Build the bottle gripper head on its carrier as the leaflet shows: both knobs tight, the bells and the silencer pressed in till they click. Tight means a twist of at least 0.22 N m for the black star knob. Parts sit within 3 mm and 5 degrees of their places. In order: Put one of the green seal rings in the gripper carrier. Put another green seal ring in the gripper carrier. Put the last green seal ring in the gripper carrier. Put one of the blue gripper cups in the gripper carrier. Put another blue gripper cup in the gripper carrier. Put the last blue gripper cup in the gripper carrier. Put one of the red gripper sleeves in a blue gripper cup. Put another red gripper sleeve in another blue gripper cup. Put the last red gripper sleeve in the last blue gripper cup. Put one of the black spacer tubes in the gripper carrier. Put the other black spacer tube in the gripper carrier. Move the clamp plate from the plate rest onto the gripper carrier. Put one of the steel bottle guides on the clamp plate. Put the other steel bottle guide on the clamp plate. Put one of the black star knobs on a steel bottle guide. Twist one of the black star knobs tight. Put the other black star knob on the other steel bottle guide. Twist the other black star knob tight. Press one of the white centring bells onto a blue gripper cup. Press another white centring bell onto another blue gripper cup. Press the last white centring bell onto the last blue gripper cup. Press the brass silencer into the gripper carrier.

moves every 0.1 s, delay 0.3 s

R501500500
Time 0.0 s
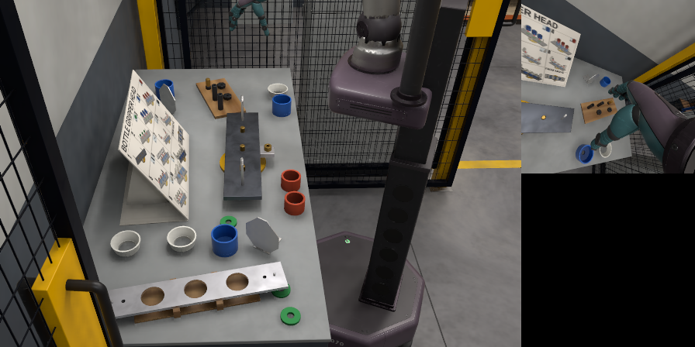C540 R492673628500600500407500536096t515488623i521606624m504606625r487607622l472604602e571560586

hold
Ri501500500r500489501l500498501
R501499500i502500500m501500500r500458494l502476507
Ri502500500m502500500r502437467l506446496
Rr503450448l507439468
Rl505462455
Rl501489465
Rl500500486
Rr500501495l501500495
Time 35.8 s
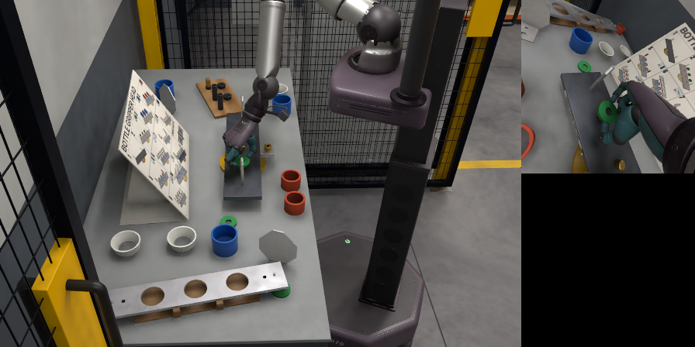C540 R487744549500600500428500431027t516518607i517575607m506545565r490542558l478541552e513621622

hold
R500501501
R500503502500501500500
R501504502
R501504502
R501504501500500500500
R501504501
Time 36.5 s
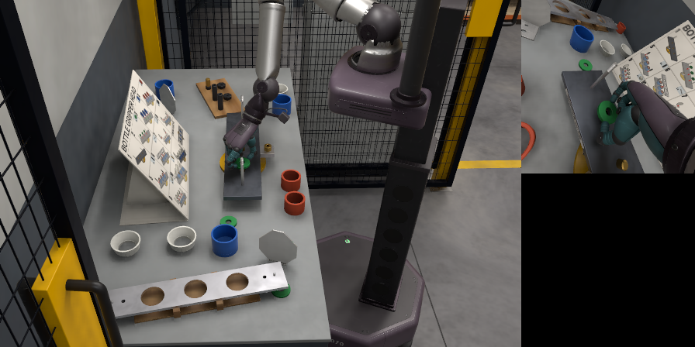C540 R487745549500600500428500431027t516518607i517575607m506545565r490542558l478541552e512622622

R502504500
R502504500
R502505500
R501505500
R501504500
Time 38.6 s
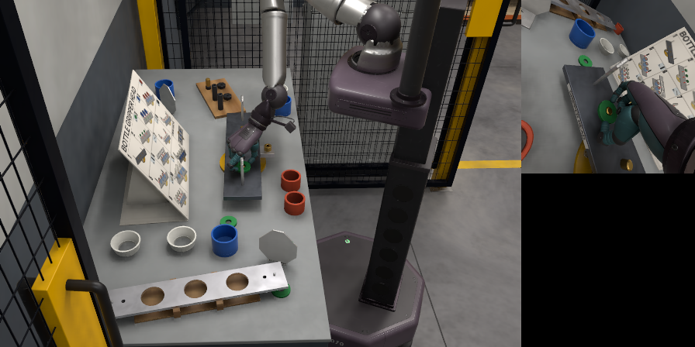C540 R488749549489599503428494431027t516519606i517575607m506545565r490542558l478541552e511630624

R501504500
R501504500
R501504500
R501499500
hold
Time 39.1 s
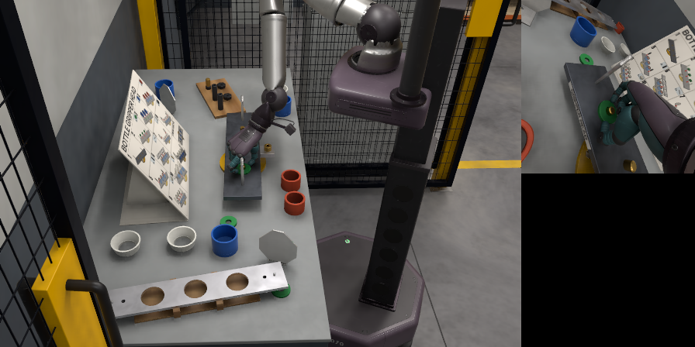C540 R488750549489599503428494431027t516518606i517575607m506545565r490542558l478541552e511632624

hold
hold
hold
hold
Rt500503500
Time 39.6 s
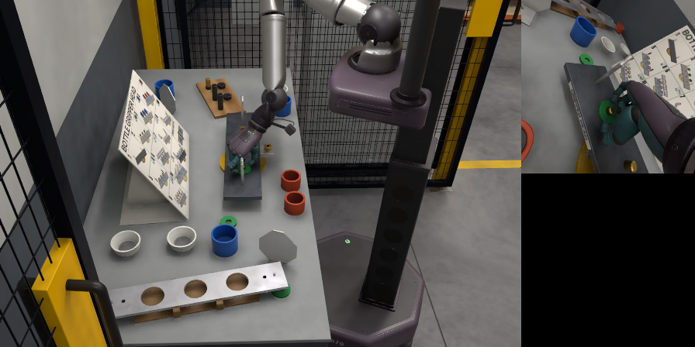C540 R488751549489599503428494431027t516518606i517575607m506545565r490542558l478541552e511632624

Rt500501500i500499500
R501499501t500499500i500501500
Rt499497501i499503501
Rt499495503i499505504
Rt499496503
Rm500500501r500500501l500500501
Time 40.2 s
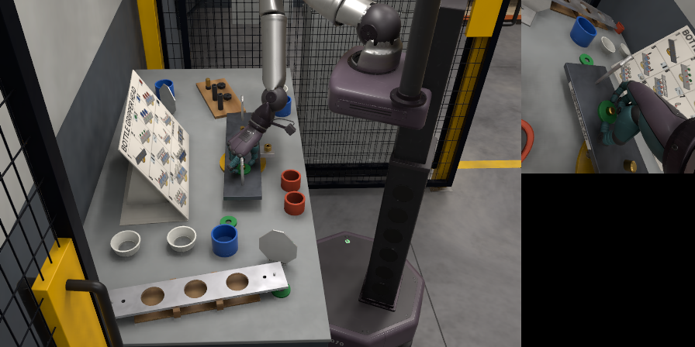C540 R488750549489599503428494431028t516518607i516576607m506545565r490542558l478541552e511632624

Rt500498502
R501499501t500497502
R501498501
R501497501
R501497500t499497501
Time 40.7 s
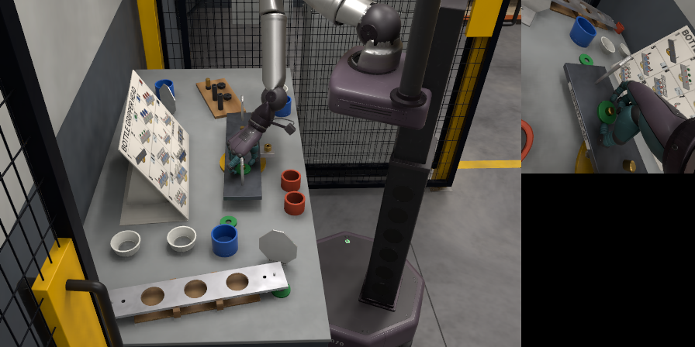C540 R487750549489599503428494431033t515515609i515581611m506545566r490542559l478541553e511631624

hold
Rt500500499m500499503r500500502l500500502
R501499500t500501499m500499505r500500503l500500503
Rm500500506r500500503
Rm500500505
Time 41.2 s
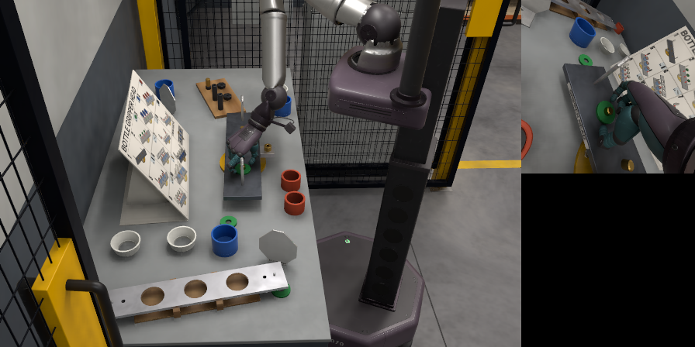C540 R487749549489599503428494431036t515511611i515581611m506545566r490542559l478541553e511630624

R501496500500501499500r500500502l500500502
R501489500499502497500m500500502r500500502
R501479500498504495500m500500501
R500469500497507493500r500498503l501498502
R499462501497509492500
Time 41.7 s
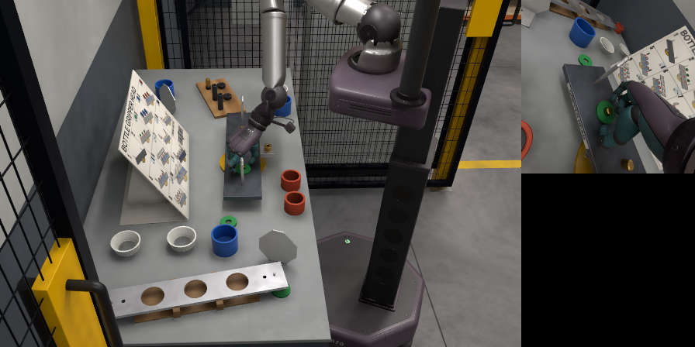C540 R487749549490599503427495431035t515513610i515581611m506544573r490542563l478541557e511630624

R500458500498510494500
R500456500499510496500
R502456500500510498500e518451484
R502457499500510499500
R502460496500510500500
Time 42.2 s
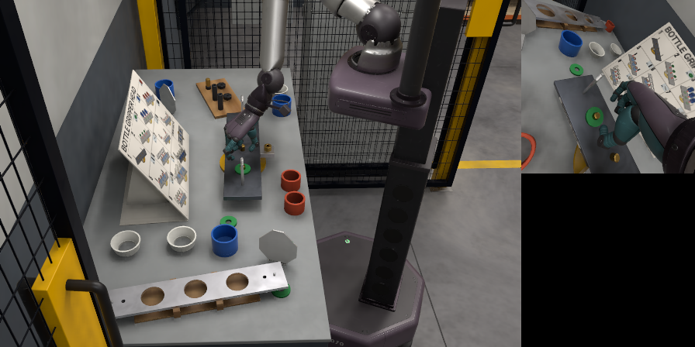C540 R487735549499600500420499440035t515513610i515581611m506544574r490540566l479539559e514614620

R500464491500509500500
R498471485500508500500
R496478479500506500500
R494486473500505500500
R493492467500504500500
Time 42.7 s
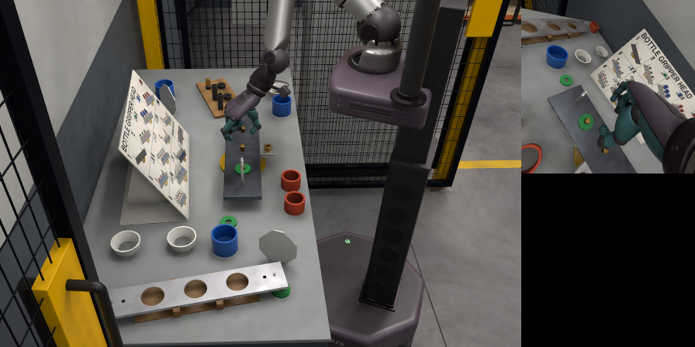C540 R487718547500600500412500452035t515513610i515581611m506544574r490540566l479539559e522594612

R491496461500503500500
R491498457500503500500
R491499456500503500500e483504461
R492499457500503500500
R493500460500503501500
